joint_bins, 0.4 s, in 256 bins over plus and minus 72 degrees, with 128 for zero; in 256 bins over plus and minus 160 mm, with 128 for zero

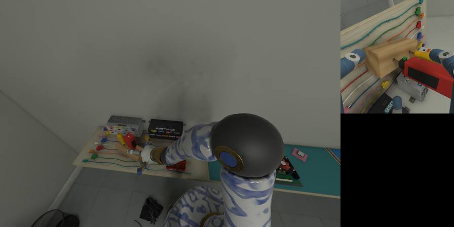R joints -50 20 15 138 147 28 -140, 204 466 146, 3 77 -64, 52 54 67, 111, tips 0 -63 147, 55 32 147, -55 32 147. Torso joints 579. Base. Head 25 45. Camera 13 186 753, 64 30 -71, 42 -91 0

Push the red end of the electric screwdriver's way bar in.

123 144 126 112 128 127 125 199 128 128 128 128 128 128 128 128 128 128 128 128 128 128 128
